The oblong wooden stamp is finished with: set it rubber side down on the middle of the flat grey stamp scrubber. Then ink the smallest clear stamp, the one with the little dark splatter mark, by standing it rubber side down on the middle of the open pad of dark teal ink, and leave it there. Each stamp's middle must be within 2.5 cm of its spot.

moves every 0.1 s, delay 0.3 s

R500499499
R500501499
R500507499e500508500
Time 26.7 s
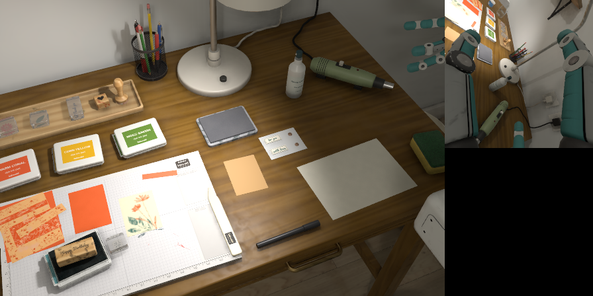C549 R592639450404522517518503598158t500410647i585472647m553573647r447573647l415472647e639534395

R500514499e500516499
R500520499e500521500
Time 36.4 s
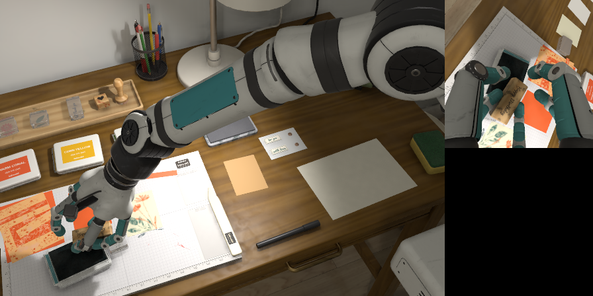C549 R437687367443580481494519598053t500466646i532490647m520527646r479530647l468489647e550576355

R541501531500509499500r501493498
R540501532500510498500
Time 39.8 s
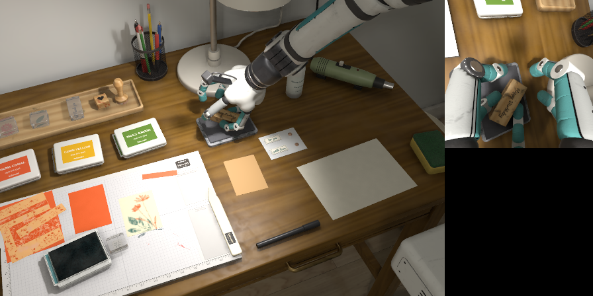C549 R495696451446581523561518578064t500460646i538488647m523532646r475531646l462490646e575569386

R500495500i505498500r496508500l492496501
R502491499r503504501l499495501
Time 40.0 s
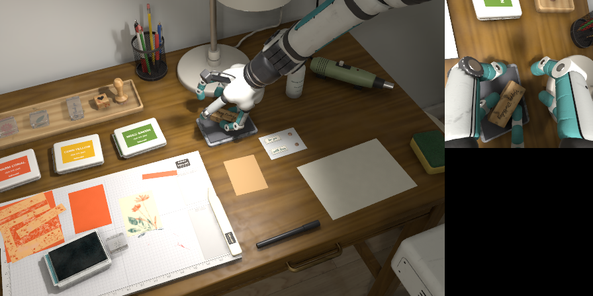C549 R495695452446581523561518578073t500455647i542486647m526536646r470533646l457491645e575569386

R505484497r506502501l503495501
R506482487499498499500
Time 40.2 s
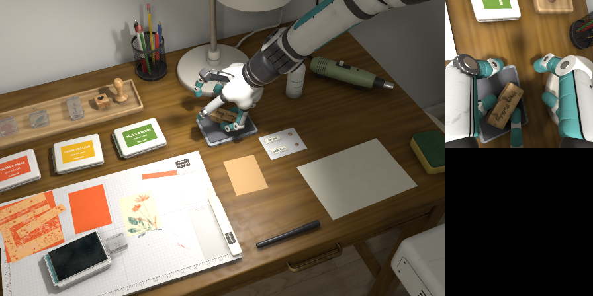C549 R495695452446581523561518578083t500451647i546485646m528539646r465537645l451490645e575569386

R504485470499495498500
R501491458499492497500
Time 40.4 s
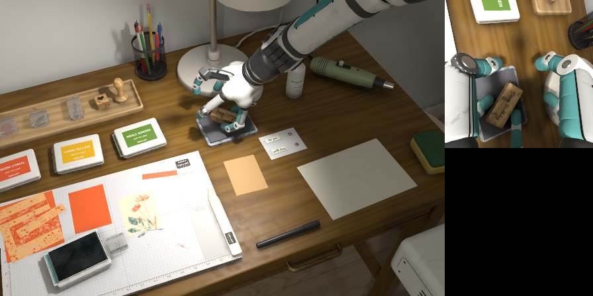C549 R495692451446581523561518578087t500449646i548484647m530541646r466541646l449486646e577566384

R498496452499490497500
R495499451499489497500
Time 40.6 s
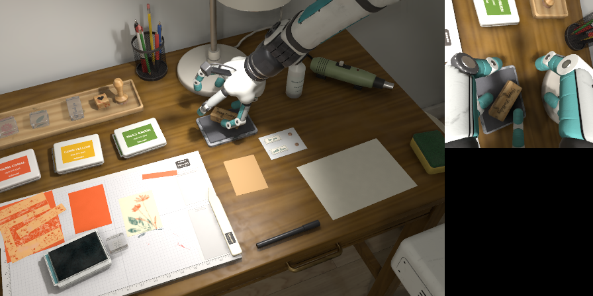C549 R496688447446582522559518579086t500449646i548484647m530541646r469542647l451484647e578563381

R493499451499489497500
R490499451499488498500
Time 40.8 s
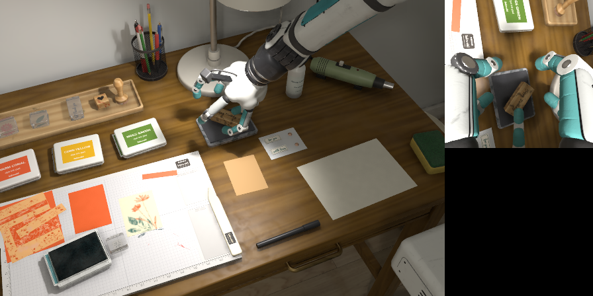C549 R495687437447583518554517583086t500449646i548484647m530541646r470541647l451484647e578560376

R487499452499488498500
R484499454499487498500
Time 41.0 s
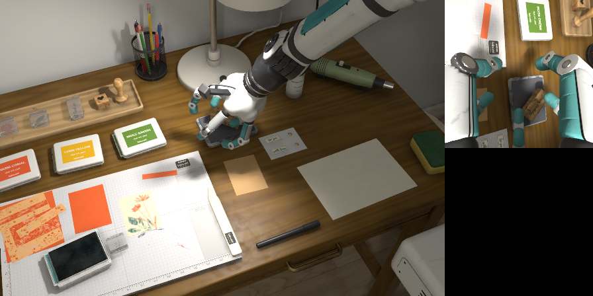C549 R494687426448584513547516587086t500449646i548484647m530541646r470541647l451484647e577558372

R480499456500487499500
R475498458500487500500
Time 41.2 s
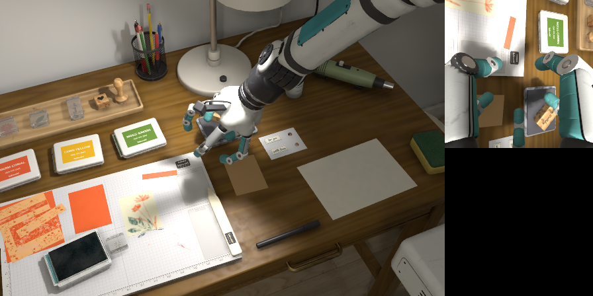C549 R491687415448585507539516591086t500449646i548484647m530541646r470541647l451484647e576557368

R471497460499488501500
R469497462499488501500
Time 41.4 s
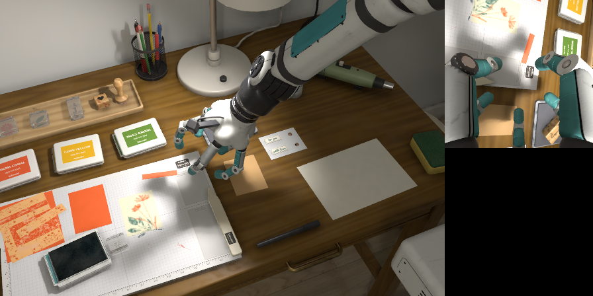C549 R487687405449586502530515594086t500449646i548484647m530541646r470541647l451484647e574557365

R467496464500488501500
R465496466500489501500
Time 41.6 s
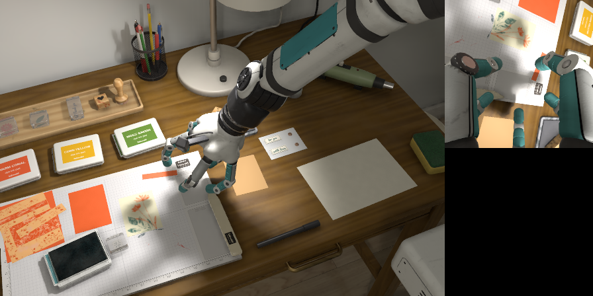C549 R482687398449586499523515596086t500449646i548484647m530541646r470541647l451484647e572557364

R463495468499489502500
R464496471499490502500
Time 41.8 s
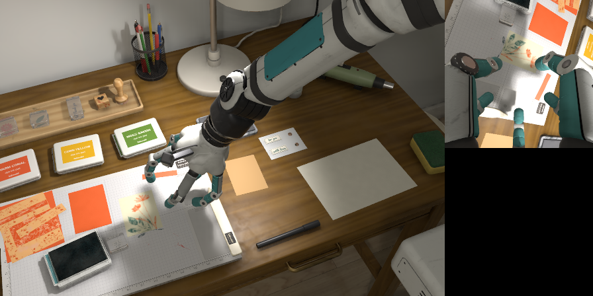C549 R473687387449586492512516598086t500449646i548484647m530541646r470541647l451484647e567560360

R468496476499492501500
R474496481500494501500
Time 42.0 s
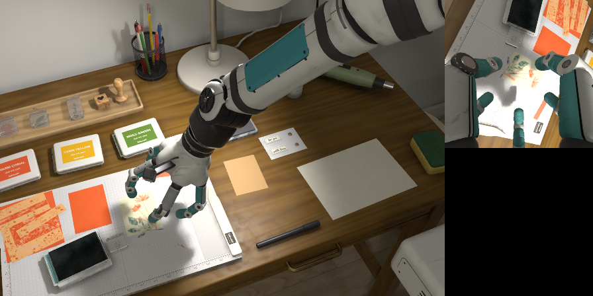C549 R464686380450586488503516599086t500449646i548484647m530541646r470541647l451484647e563562358

R481496486500495501500
R489497491499497501500
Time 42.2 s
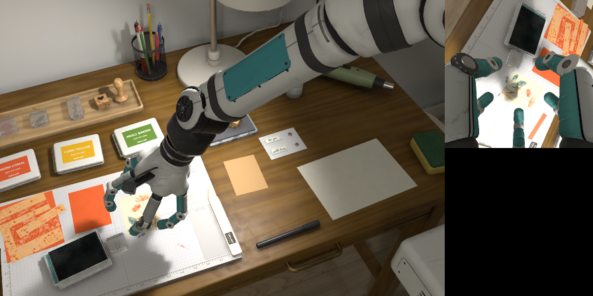C549 R458686375450585485498516599086t500449646i548484647m530541646r470541647l451484647e561564357

hold
R500498499
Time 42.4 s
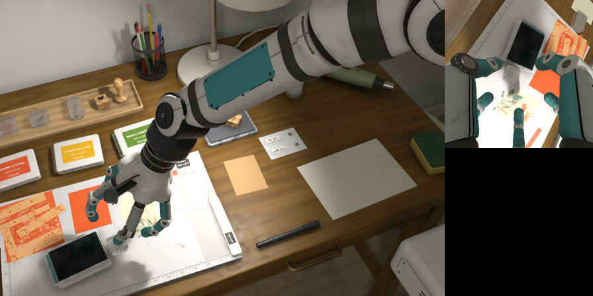C549 R450685370451585482492516598086t500449646i548484647m530541646r470541647l451484647e557568356

hold
hold
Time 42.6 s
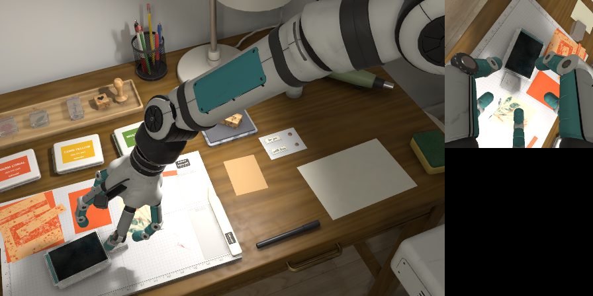C549 R448685368451585480490517598086t500449646i548484647m530541646r470541647l451484647e556569356

R497508497501498500500t500503500i498501500m498497500r502497500l503501500
R492516495501496500500i495502499r503496499l504502499
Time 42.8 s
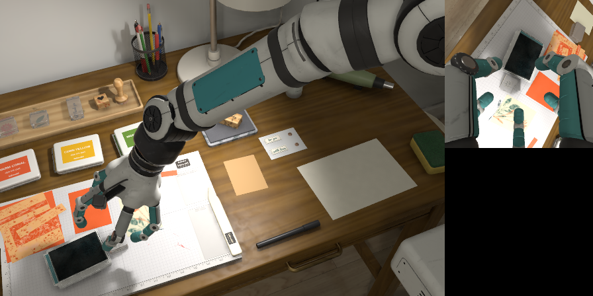C549 R448684368450585480490517598086t500449646i548484647m530541646r470541647l451484647e556569356

R489521494500497500500t500501500i499501500m500499500r501499500l501500500
R488520494500498501500t500501500i498501500m499499500r501499500l502501500
